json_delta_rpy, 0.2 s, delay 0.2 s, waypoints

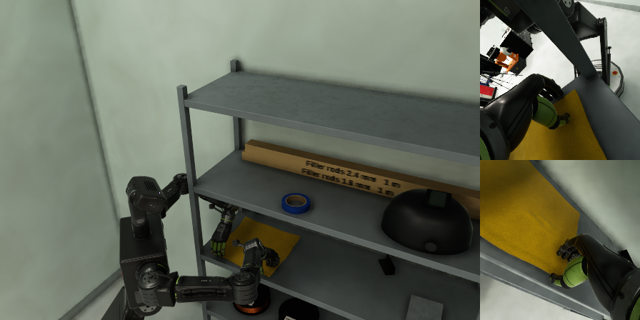R 519 19 23, 3 -3 -100, 72 70 0, 42, tips 15 18 124, 21 76 126, 4 75 125, -13 76 121, -27 78 109. L 348 197 23, 3 -3 -100, 71 70 0, 42, tips 15 -18 124, 21 -75 125, 4 -76 125, -12 -76 122, -27 -78 109. Camera 119 -1385 1371, 19 86 -48, 97 -23 -4

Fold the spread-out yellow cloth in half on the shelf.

{"right": {"position": {"x": -0.4, "y": 0.6, "z": -7.9}, "rotation": {"roll": -0.4, "pitch": -0.1, "yaw": -0.6}, "grip": 0.45, "thumb": {"thumb_x": -0.3, "thumb_y": 0.2, "thumb_z": -0.2}, "middle": {"middle_x": 0.0, "middle_y": 0.4, "middle_z": 0.3}, "ring": {"ring_x": 0.0, "ring_y": 0.2, "ring_z": 0.0}, "little": {"little_x": 0.1, "little_y": 0.1, "little_z": 0.0}}, "left": {"position": {"x": -0.7, "y": -0.9, "z": -8.6}, "rotation": {"roll": 0.1, "pitch": -0.2, "yaw": 0.3}, "index": {"index_x": -0.1, "index_y": -0.5, "index_z": -0.3}, "middle": {"middle_x": 0.0, "middle_y": 0.6, "middle_z": 0.2}, "ring": {"ring_x": 0.0, "ring_y": 0.2, "ring_z": 0.0}}}
